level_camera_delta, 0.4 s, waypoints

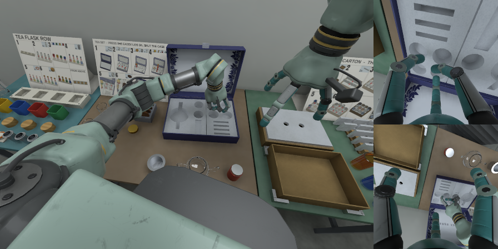R 252 278 270, 0 100 0, -93 0 37, 142, tips 0 -82 147, 71 41 147, -71 41 147. L 142 515 492, 21 97 13, -80 25 -55, 33, tips 0 -3 141, 30 -17 150, -32 -17 149. Base. Head 22 52. Camera 608, 0 80 61, 100 0 0

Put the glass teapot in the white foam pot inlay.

R500500500500500500500 L478446443491553526504t500500500i504497497m498497497 B500500500 E501500
